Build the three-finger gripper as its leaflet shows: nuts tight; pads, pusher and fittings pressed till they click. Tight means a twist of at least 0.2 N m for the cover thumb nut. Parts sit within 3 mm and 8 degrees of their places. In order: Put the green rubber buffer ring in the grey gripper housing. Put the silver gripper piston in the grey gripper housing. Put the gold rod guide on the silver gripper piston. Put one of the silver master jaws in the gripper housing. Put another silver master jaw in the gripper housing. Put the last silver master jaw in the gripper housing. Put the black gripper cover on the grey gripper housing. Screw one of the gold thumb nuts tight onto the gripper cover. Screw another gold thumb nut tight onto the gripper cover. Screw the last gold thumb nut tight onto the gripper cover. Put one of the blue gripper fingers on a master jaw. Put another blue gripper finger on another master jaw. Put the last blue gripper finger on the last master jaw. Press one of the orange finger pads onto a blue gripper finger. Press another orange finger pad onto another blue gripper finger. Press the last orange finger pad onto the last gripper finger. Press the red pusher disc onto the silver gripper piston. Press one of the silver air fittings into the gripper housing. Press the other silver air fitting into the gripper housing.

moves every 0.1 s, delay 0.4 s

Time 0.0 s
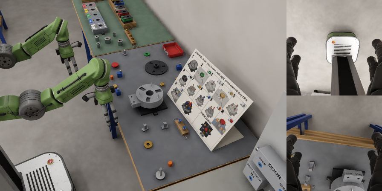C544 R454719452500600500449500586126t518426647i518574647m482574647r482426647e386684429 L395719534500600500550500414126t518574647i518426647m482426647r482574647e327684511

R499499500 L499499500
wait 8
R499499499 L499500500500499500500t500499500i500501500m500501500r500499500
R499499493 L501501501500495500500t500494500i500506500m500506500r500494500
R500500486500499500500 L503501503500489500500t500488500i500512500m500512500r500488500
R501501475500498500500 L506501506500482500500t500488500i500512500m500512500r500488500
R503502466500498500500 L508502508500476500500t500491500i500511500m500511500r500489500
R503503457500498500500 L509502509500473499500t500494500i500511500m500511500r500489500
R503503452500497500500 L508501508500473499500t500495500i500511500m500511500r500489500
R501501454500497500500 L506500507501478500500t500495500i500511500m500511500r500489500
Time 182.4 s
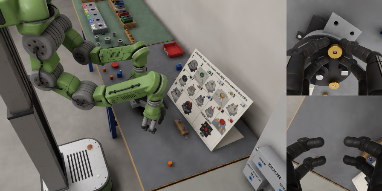C544 R509720431500600500547500588029t518477630i518523631m482523631r482477630e437684443 L493726492500600500423500564017t518516647i518484647m482483647r482516646e424684520

L498498500500462499500t500495500i500506500m500505500r500496500
L498498500500458500500t500495500i500506500m500505500r500496500
L498499501499458500500t500495500i500506500m500505500r500496500
L499499501499464500500t500500499i500505500m500505500r500496501
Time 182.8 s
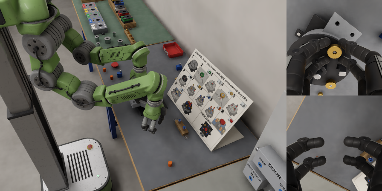C544 R509720431500600500547500588029t518477630i518523631m482523631r482477630e437684443 L493726492500600500416500555011t518513647i518486647m482486647r482514646e424684520

L499499502500471500500m500502499r500496500
L499499502500480500500m500500499r500495500
L499499501500490500500t500493498i500507496m500508496r500494497
L498499501500506500500t500487495i500514492m500515493r500487493
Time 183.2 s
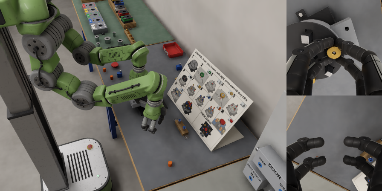C544 R509720431500600500547500588029t518477630i518523631m482523631r482477630e437684443 L492726492500600500400500501000t518508647i518492647m482491647r482510646e424685520

L498499502500522499500t500484493i500520488m500521489r500482489
L498499502500538499500i500520489m500519490
L498499502500550500500r500483491
L498499502500555500500i500518490
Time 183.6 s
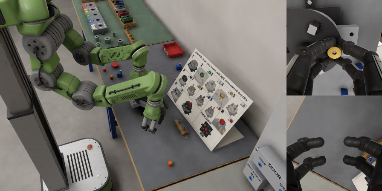C544 R509720431500600500547500588029t518477630i518523631m482523631r482477630e437684443 L493726492500600500404500471000t518509646i518496647m482492646r482507647e424685520

L498499502500556500500
L499499502500556500500
L499499501500556500500
L499499501500556499500
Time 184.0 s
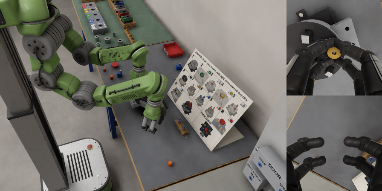C544 R509720431500600500547500588029t518477630i518523631m482523631r482477630e437684443 L493726492500600500402500519000t519504645i518497646m482495645r482506646e423685520

L499499501500556499500
L498499502501556500500
L498499502501556500500
L498499501500555500500
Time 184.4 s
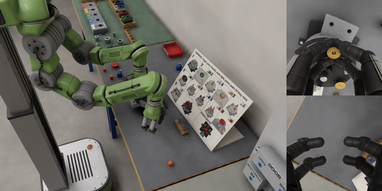C544 R509720431500600500547500588029t518477630i518523631m482523631r482477630e437684443 L493726492500600500436500577000t519503645i518496646m482495645r482506646e423684520

L498499501500555500500
L498499501500555499500
L498499501500555499500
L498500501500555500500
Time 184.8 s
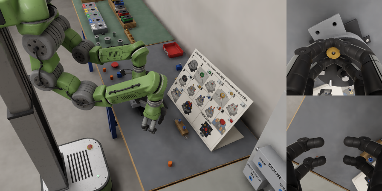C544 R509720431500600500547500588029t518477630i518523631m482523631r482477630e438684443 L493726492500600500521500598000t519503645i518495647m482495645r482506646e423683520

L498500502500556500500m500515492
L498500502500556500500
L498500502500555500500e499498500
L499500502500555499500
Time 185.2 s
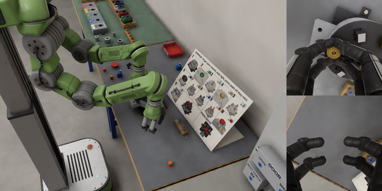C544 R509720431500600500547500588029t518477630i518523631m482523631r482477630e437684443 L493726492500600499584500554000t519503644i518496646m482498644r482504645e422682520

L499500502500555499500
L499500501500555500500
L499500501500555500500
L499500501500555500500
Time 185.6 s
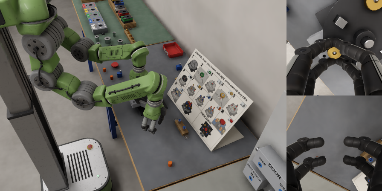C544 R509720431500600500547500588029t518477630i518523631m482523631r482477630e438684443 L492726492500600500599500488000t519503644i518495647m482499644r482506646e422680520

L499500501500556499500
L499500501500556499500
L499499501500555500500
L499499501500555500500
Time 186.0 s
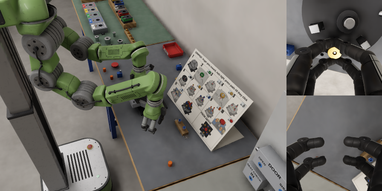C544 R509720431500600500547500588029t518477630i518523631m482523631r482477630e438684443 L492726492500600500553500415000t519503644i518496647m482499644r482506646e422678521

L499499501500554500500
L499499501500545500500r500481490
L499499501500533500500
L498499501500518500500
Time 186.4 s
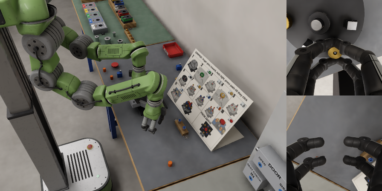C544 R509720431500600500547500588029t518477630i518523631m482523631r482477630e438684443 L492726492500600500477500403000t519502644i518496646m482499644r482507646e421676521

L498499501500507500500
hold
hold
L498500501500491500500t499492496
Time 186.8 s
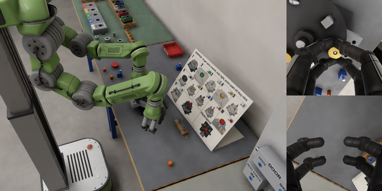C544 R509720431500600500547500588029t518477630i518523631m482523631r482477630e438684443 L493726492500600500426500433000t519502644i518495647m482500643r482508647e421673521

L498500501500480500500t499497498i500513492m500506496r500487493
L498499501500465500500t499507501i500499497m500494501r500500498
L498499500500453500500t500513502i500490499m500485503r500509500
L498499500500447500500t500512503i500489500m500485503r500512502
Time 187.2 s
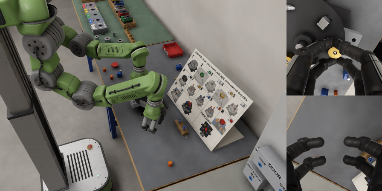C544 R509720431500600500547500588029t518477630i518523631m482523631r482477630e438684443 L493726492500600500419500442000t519502644i518495647m482499644r482508647e421673521

L499499500500446500500t500510502m500486502r500513502
L499499501500446499500m500494501r500507501
L499499501500446500500t500501500r500502500
L498499500500447500500m500501500r500499500
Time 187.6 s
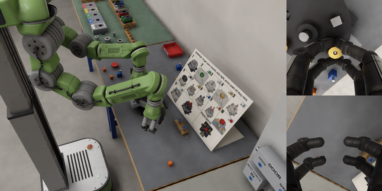C544 R509720431500600500547500588029t518477630i518523631m482523631r482477630e437684443 L492726492500600500445500417000t519506644i518493646m482497644r482505644e421674521

L499499500500447500500
L498500500500446500500
L498500501500446500500
L498499501500446500500
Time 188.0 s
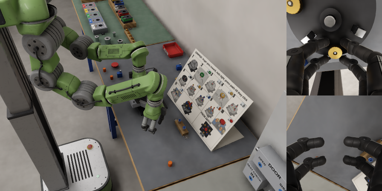C544 R509720431500600500547500588029t518477630i518523631m482523631r482477630e438684443 L492726492500600500528500404018t519517646i518484646m482482647r482518646e422677521

L499499501500446500500
L499499500500446500500
L499499500500446500500
L499499500500446500500
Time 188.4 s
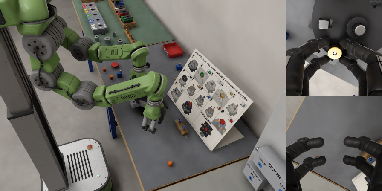C544 R509720431500600500547500588029t518477630i518523631m482523631r482477630e438684443 L492726492500600500582500443018t519517646i518483647m482483646r482517646e422679521

L498500501500446500500
L498499501500447500500
L498500501500447500500
L498500501500446500500
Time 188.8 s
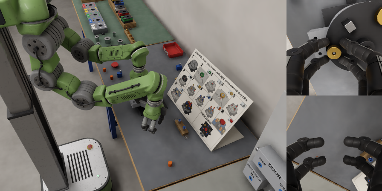C544 R509720431500600500547500588029t518477630i518523631m482523631r482477630e438684443 L492726492500600500597500526018t519517646i518483647m482483646r482517646e422681520

L499499501500446500500
L499499501499446500500
L499499501499446500500
L499499501500446500500
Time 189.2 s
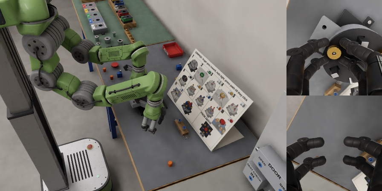C544 R509720431500600500547500588029t518477630i518523631m482523631r482477630e438684443 L492727492500600500552500586018t519517646i518483647m482483646r482516646e423683520

L499499501500449500500
L499499500500459500500
L499499501500472500500
L498500501500485500500
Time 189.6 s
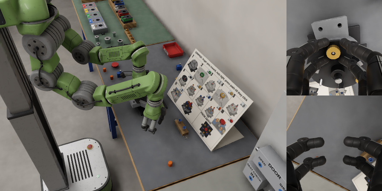C544 R509720431500600500547500588029t518477630i518523631m482523631r482477630e438684443 L493726492500600500477500597018t519517646i518483647m482483646r482516646e423684520

hold
hold
hold
L499499500500493500500t500495500i500505500m500505500r500496500
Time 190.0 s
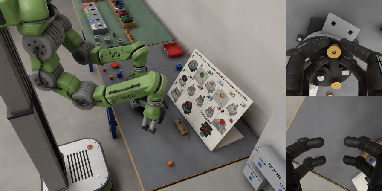C544 R509720431500600500547500588029t518477630i518523631m482523631r482477630e438684443 L493726492500600500426500568018t519517646i518483647m482483646r482516646e423684520

L499499500500483500500
L499499500500471500500i500505500r500495500
L499499500500462500500t500495500i500505500m500505500r500495500
L500498501500458499500t500495500i500505500m500505500r500495500
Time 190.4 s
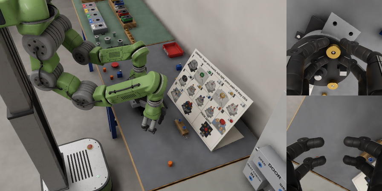C544 R509720431500600500547500588029t518477630i518523631m482523631r482477630e438684443 L493727492500600500423500564018t519517646i518483647m482483646r482516646e423684520

L499499501500458499500i500505500m500505500r500495500
L499499501500463500500t500501500i500505500m500505500r500495500
L499499501500471500500t500499500i500501500m500502500r500498500
L499499501500481500500t500493498i500508497m500508497r500493497
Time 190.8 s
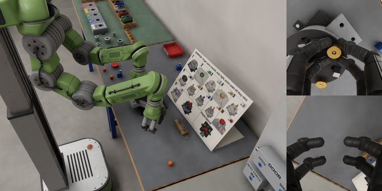C544 R509720431500600500547500588029t518477630i518523631m482523631r482477630e438684443 L493726492500600500405500531007t519511646i518488647m482488647r482512646e424685520

L499499501499490500500t500488495i500513493m500514493r500486493
L499499501499506500500t500488495i500513493m500514493
L498498501500522499500
L498498501500538499500i500514493m500514493r500486493
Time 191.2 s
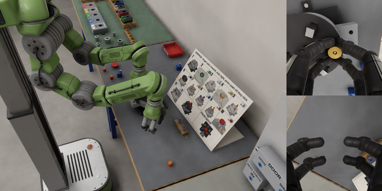C544 R509720431500600500547500588029t518477630i518523631m482523631r482477630e438684443 L493726492500600501402500479000t519510647i518494647m482493647r482507647e424685520

L498498501500549500500t499491496i500513494m500513494r500487494
L498498501500555500500t499490495i500515493m500515493r500485493
L499498501500556500500t499489494i500517491m500516491r500483491
L499498502500555500500t499487494i500519490m500518490r500481490
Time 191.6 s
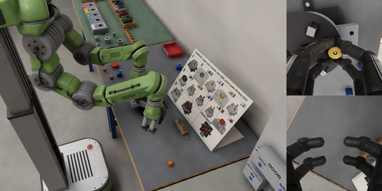C544 R509720431500600500547500588029t518477630i518523631m482523631r482477630e438684443 L493726492500600500401500485000t519506646i518495646m482495646r482506646e424685520

L499498502500555499500
L499498502500555499500
L499498502501555499500i500520490
L499499502501555500500m500519490
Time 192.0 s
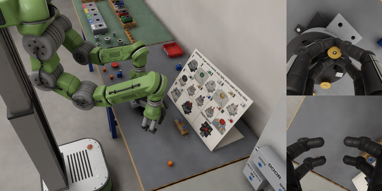C544 R509720431500600500547500588029t518477630i518523631m482523631r482477630e437684443 L493726492500600500412500547000t519505646i518494646m482495646r482506646e424684520

L499499502500556500500
L500498502500555500500r500481490
L500499502500555499500
L500498502500556499500
